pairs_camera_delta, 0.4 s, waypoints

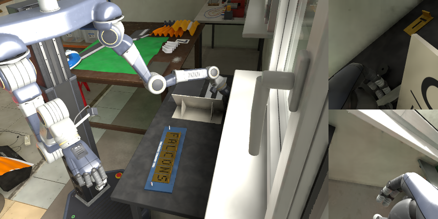R -201 213 791, 10 83 54, 69 33 -64, 20, tips 15 29 124, 23 65 125, 7 65 125, -10 40 66, -22 39 60. L 354 4 1422, 7 82 57, -95 -11 28, 13, tips 15 -33 124, 24 -61 125, 6 -60 125, -10 -40 63, -21 -39 57. Base. Camera 1579, -7 -82 -57

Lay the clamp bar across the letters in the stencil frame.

R: position x=+0 y=+0 z=+0 rotation rx=+0.0 ry=-0.4 rz=-0.3 grip=+1 thumb thumb_x=+0 thumb_y=-1 thumb_z=+0 index index_x=+0 index_y=+1 index_z=+0 ring ring_x=+0 ring_y=+0 ring_z=+0 little little_x=+0 little_y=+0 little_z=+0 | L: position x=+0 y=-8 z=-7 rotation rx=+0.3 ry=+0.7 rz=+0.4 grip=-12 thumb thumb_x=+2 thumb_y=-23 thumb_z=-9 index index_x=-2 index_y=+10 index_z=-3 middle middle_x=-1 middle_y=+11 middle_z=-5 ring ring_x=+0 ring_y=+0 ring_z=-4 little little_x=+0 little_y=+0 little_z=-3 | base forward=+0 left=-1 turn_left=+0.0
